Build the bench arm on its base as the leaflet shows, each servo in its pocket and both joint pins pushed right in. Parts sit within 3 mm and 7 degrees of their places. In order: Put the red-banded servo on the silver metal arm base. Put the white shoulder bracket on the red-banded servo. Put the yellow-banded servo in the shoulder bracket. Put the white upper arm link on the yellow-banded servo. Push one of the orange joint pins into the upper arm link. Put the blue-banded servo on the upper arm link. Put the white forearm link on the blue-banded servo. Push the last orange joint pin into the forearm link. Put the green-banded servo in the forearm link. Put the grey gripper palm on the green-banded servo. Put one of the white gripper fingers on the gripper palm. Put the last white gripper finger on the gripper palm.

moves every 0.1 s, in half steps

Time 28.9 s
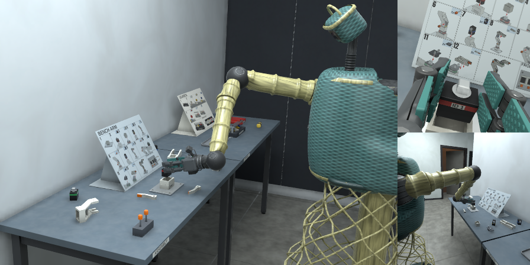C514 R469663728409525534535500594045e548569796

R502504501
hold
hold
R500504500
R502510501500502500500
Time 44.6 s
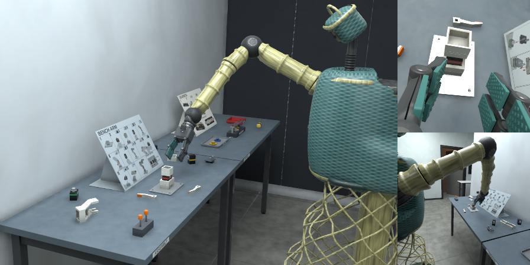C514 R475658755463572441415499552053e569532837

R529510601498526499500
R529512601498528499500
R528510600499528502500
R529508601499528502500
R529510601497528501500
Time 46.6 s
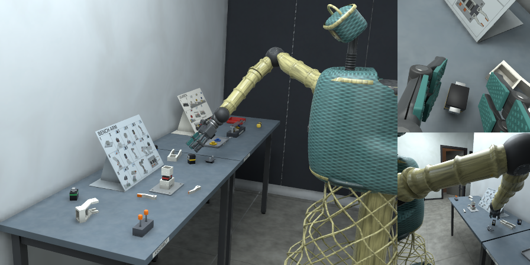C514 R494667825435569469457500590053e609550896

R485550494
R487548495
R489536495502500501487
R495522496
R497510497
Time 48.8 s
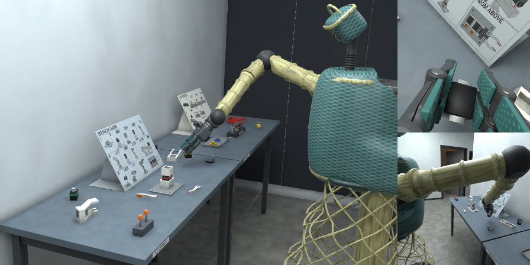C514 R485663803431569480471500596029e594553886

R472470395500526500500
R472470395499528502500
R471468397499530502500
R473468398500530500500e428486396
R474468396500530500500e433480390
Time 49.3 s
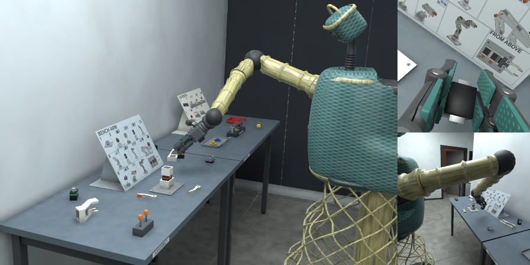C514 R477655775428569498498501600029e574551863

R472468395502530501500
R474468396500528500500
R473470398500526500500
R473468398499526502500
R473470398499524502500
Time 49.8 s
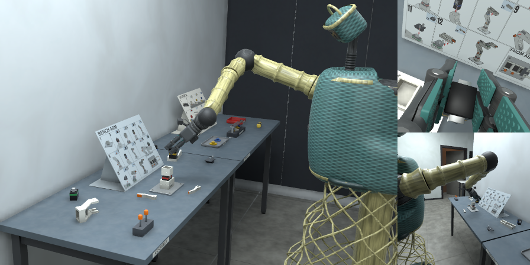C514 R469646747430570517524501597029e559549832

R475486405502520501500
R479504420502514501500
R488518452499508502500
R496524483
R500518500
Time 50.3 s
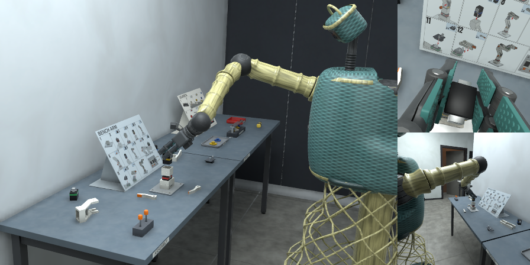C514 R465648730433569526536501593029e553554812

hold
hold
hold
R499504502
R499510502
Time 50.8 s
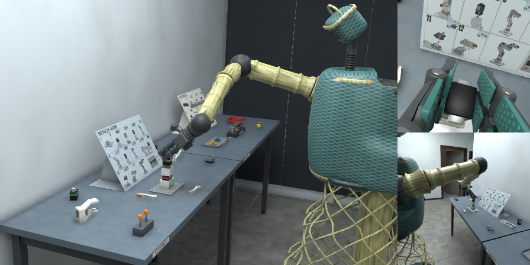C514 R465649730432569525536501593029e552555812

R499514502
R502516501
R502516501
R500516500
R500512500
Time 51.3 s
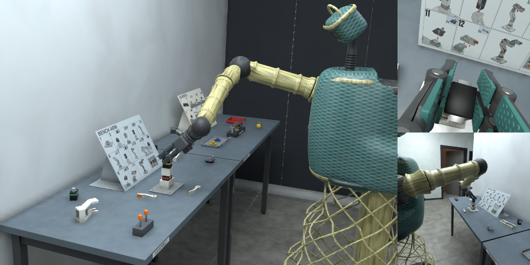C514 R465653730432569525536501593029e552557812

R501510498
hold
R500500500500498500500
hold
R500500500500500500500
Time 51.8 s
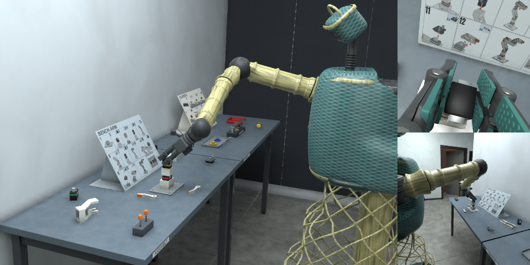C514 R465655730432569525535500594029e552558812

hold
R501504498
R500508500
R498514499
R496516500
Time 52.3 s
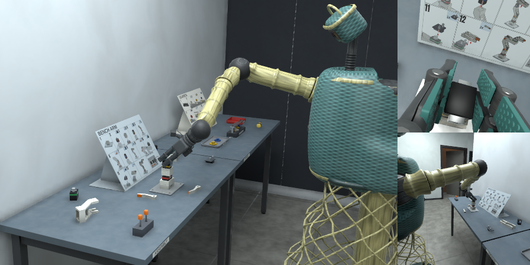C514 R465656730432569525535500594029e551559811

R496516500
R495520502
R495522502
R495518502
R497510501
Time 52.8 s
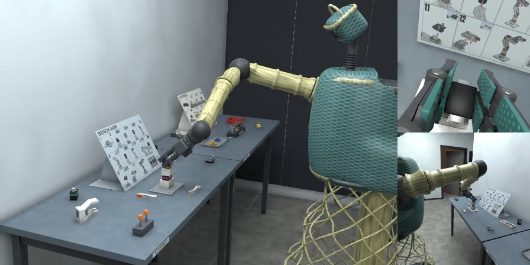C514 R465657730432569525535500594029e551560811

R501500498
R503496499
R503492499
hold
hold
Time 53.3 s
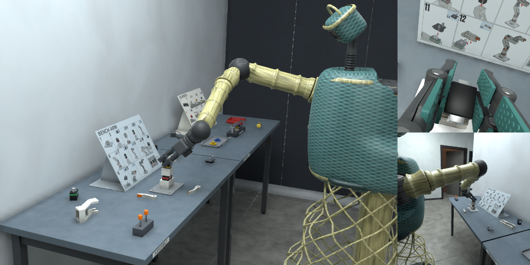C514 R465657730432569525535500594029e551559811

R501496498500500500514
R501498498
hold
hold
hold
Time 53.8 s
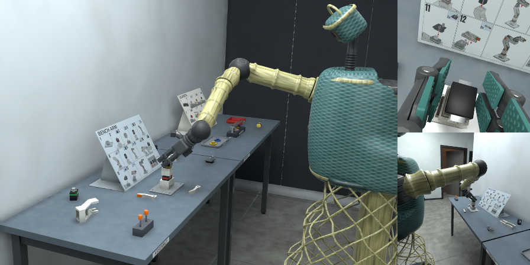C514 R465656730432569525535500594044e551559811

hold
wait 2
R504490500
R514474497
R529450497501496498500
R546434500499494497500
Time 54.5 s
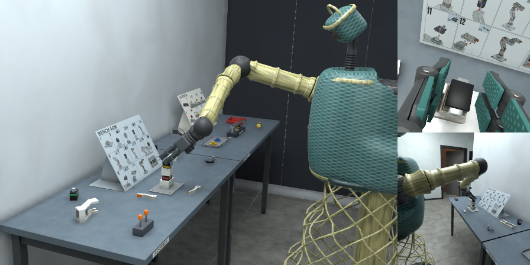C514 R468651730432569525534500594044e553555813

R564430507498488495500
R577432517498482495500
R584434522499478493500
R584434522499478493500
R584434522499476491500
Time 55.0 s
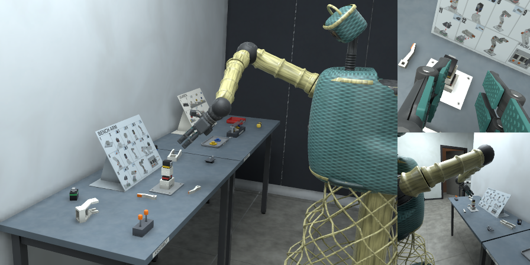C514 R488632734432572512518501598044e563538830

R585434520499474491500
R584434522499474491500
R584434522499476491500
R585434520501476492500
R583434519501478492500
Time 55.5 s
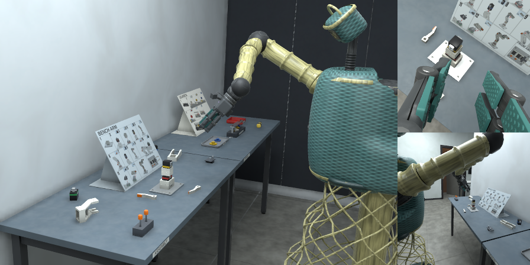C514 R511613739436577496494500600044e579525850

R578440520501482492500
R568446518500486494500
R549460512500490496500
R530476506
R514490504501500498500
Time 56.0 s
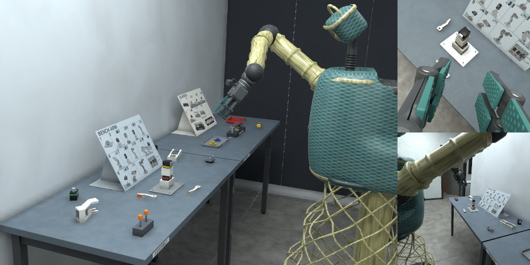C514 R527601744439579489483500599044e592517860

R504498500
hold
hold
hold
B500500504
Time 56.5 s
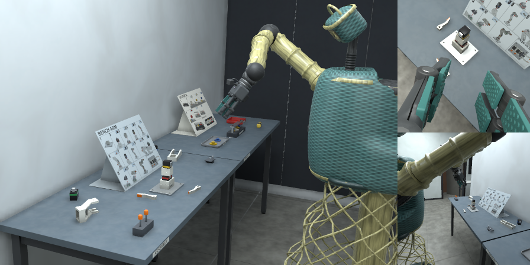C514 R528600744440579490483500599044e593517860

B500500511
B500500519
B500500527
R499500497 B500500535
B500500542
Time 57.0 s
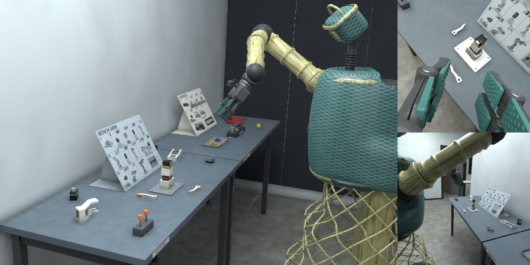C514 R528600729441579484474500596044e582517853

B500500548
R502500496 B500500554
B500500560
B500500566
R499500497 B500500571
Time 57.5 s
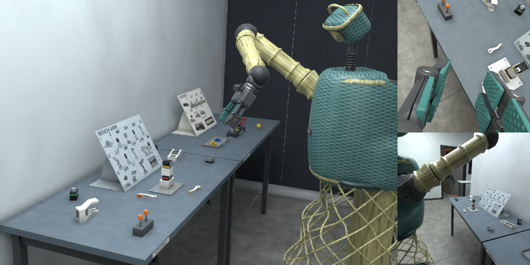C514 R532600695446579471453500588044e559517830

B500500574
B500500577
B500500580
R503500499500498500500 B500500582
B500500583
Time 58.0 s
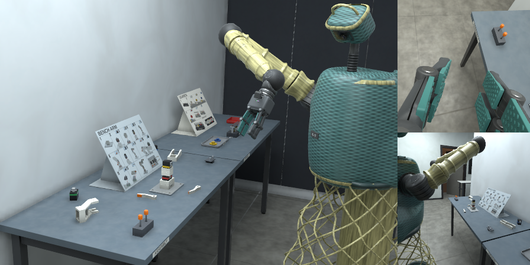C514 R550601654458579456428500570044e536517791

B500500583
B500500582
B500500580
B500500578
B500500576
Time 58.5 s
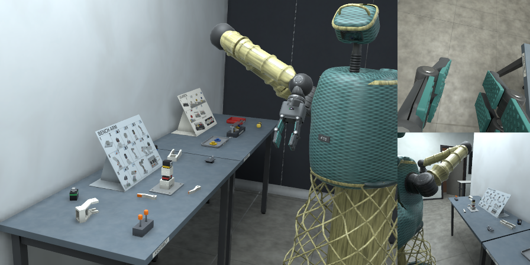C514 R580601620473579445410500545044e525517745

B500500572
B500500568
B500500563
B500500557
R499500502 B500500551
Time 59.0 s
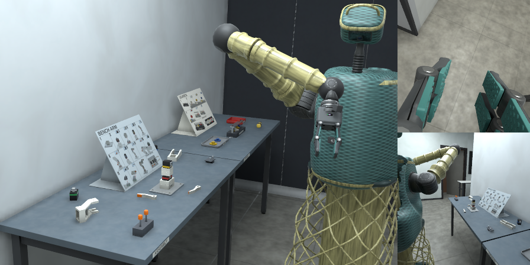C514 R610601600487579441402500522044e527517707

B500500544
B500500537
B500500530
B500500523
R497498501 B500500515
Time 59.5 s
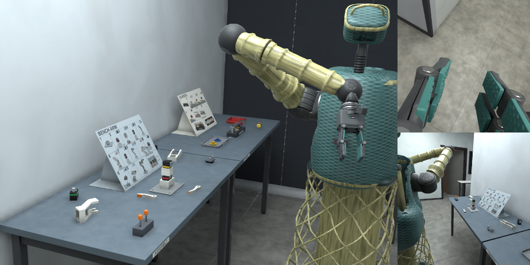C514 R627601593494579439400500510044e531517688

R497498501500502500500
B502500501
B507500500
B514500499
B520500499
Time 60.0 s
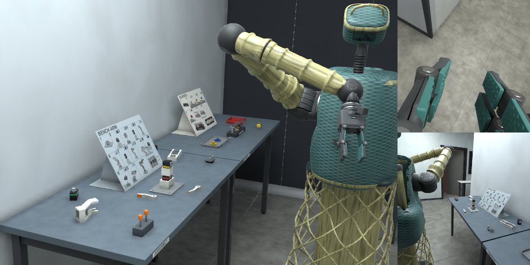C514 R625600589494579439401500510044e530517683

B526500500
B532500500
B537500500
R499502497 B542500500
B547500500
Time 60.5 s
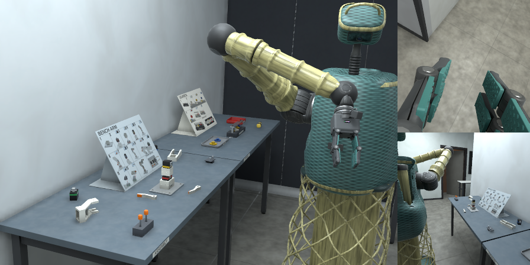C514 R614600573494579439401500510044e520517668

B552500500
B557500500
B560500500
B563500500
B565500500
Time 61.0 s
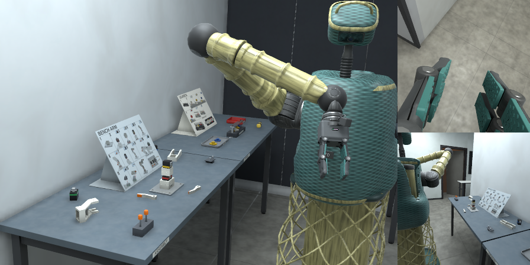C514 R596600545494579439401500510044e503517642

B567500500
B569500500
B570500500
B571500500
B570500500
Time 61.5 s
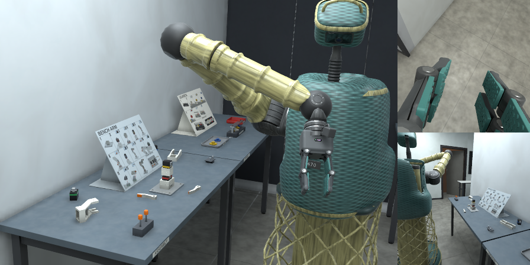C514 R576600513494579439401500510044e482517610

B569500500
B568500500
B566500500
B563500500
B561500500
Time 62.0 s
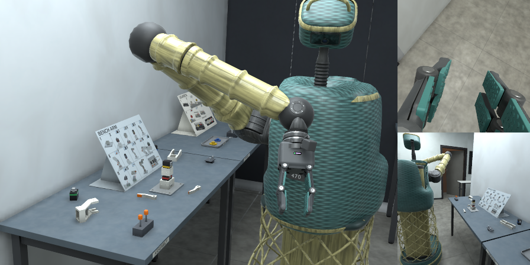C514 R556601483494579439401500510044e463517580

B557500500
B553500500
B549500500
B544500500
B538500500
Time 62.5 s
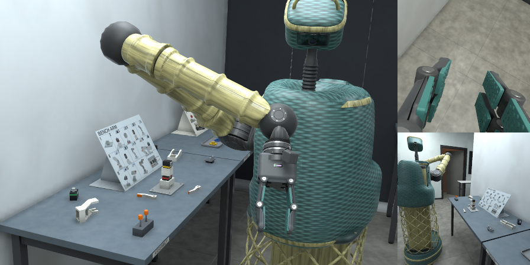C514 R541601460494579440401500510044e447517556

B533500500
B528500500
B522500500
B515500500
B508500500
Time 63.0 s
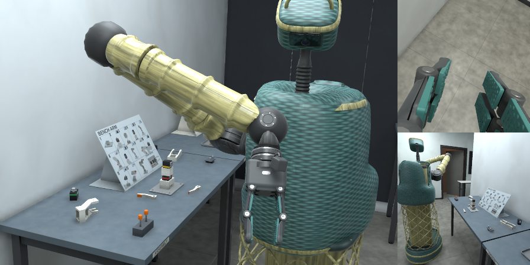C514 R534601450494579440401500510044e440517544

hold
B501500496
B500500490
B499500483
B499500476
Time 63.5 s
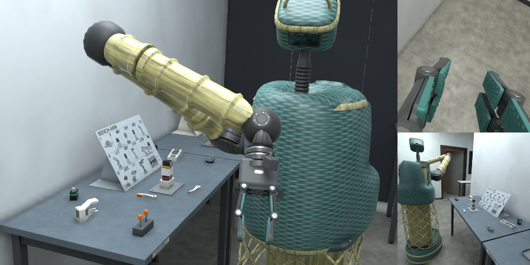C514 R529601452491579440401500514044e438517548

R499498502 B500500469
B500500463
B500500457
R499500502 B500500452
B500500447
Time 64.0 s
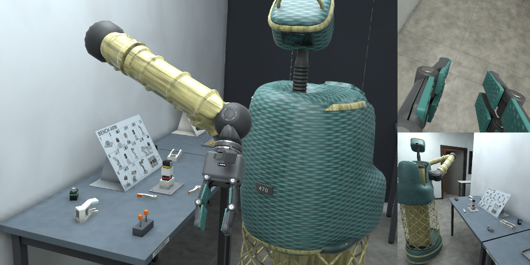C514 R508601463482579442404500529044e433517570

B500500441
B500500436
B500500433
B500500429
B500500425
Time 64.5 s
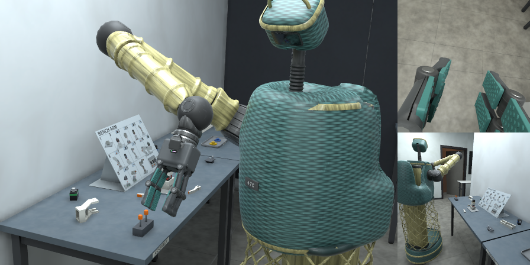C514 R478601486468579448415500553044e432517607

R499500502 B500500422
B500500420
B500500419
B500500417
B500500415
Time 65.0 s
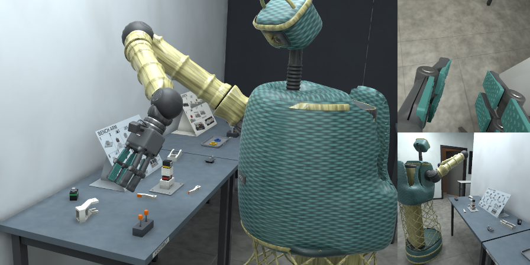C514 R451601524454579460435500576044e445517653

B500500415
B500500416
B500500417
B500500418
B500500420
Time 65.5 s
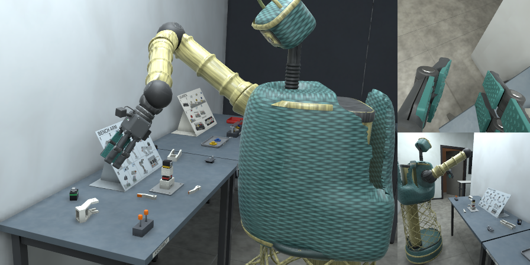C514 R436601569444579477462500593044e471517694

B500500422
R501498498 B500500425
B500500428
B500500432
R501500498 B500500437
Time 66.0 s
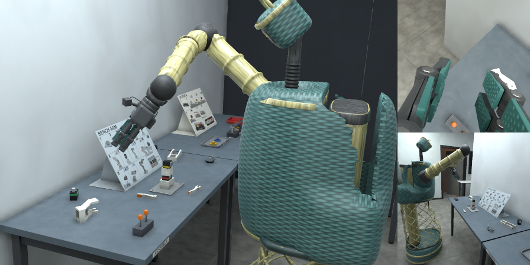C514 R436600610439579493489500599044e504517721

B500500441
B500500446
B500500451
B500500457
R499500497 B500500463
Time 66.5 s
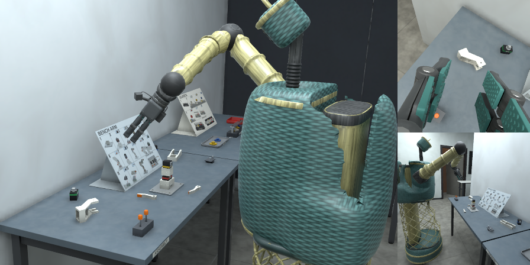C514 R442600637439579505508500600044e532517734

B500500469
R499500497 B500500475
B500500482
R499500497 B500500489
B500500495
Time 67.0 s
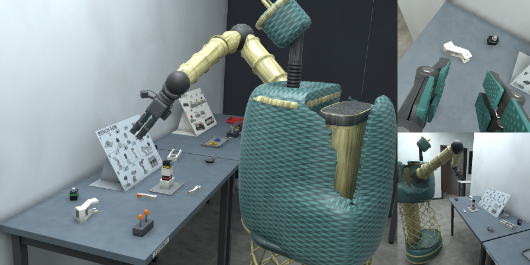C514 R446600647440579509515500599044e544517738

R499500497
hold
hold
R490508498500498500500
R478522495501494498506
R459542494500488496500
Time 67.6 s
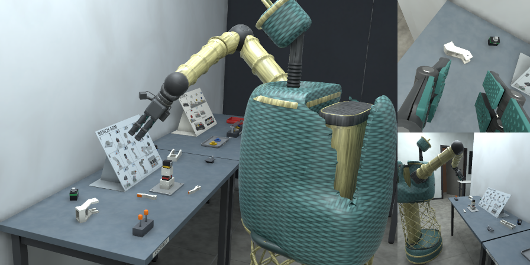C514 R444603647440580508513500599047e542518737

R441558491498482495511
R429568488499476493500
R426574486500470494503
R424578486501468492500
R423576487499466491500
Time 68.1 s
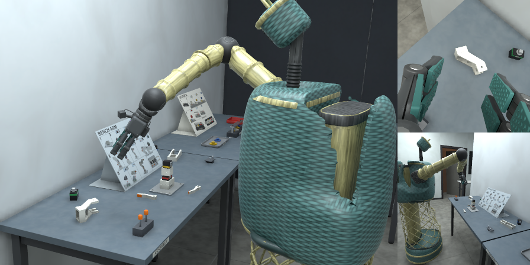C514 R425621643446584495490500599060e527532736

R423576487499464491500
R423578487501464492500
R423578487503464493500e440582482
R423576487503466493500e441588480
R423576487503468493500
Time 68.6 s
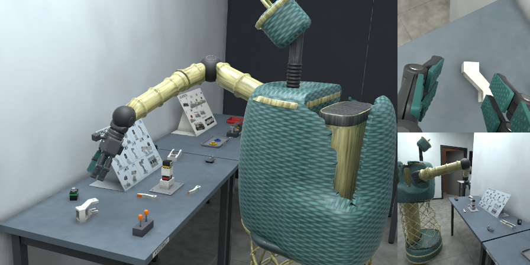C514 R404643640458589480458500591060e511553732

R425576488504470495500
R436578486504474495500
R451574488503480497500
R471558492
R488536497500496500500
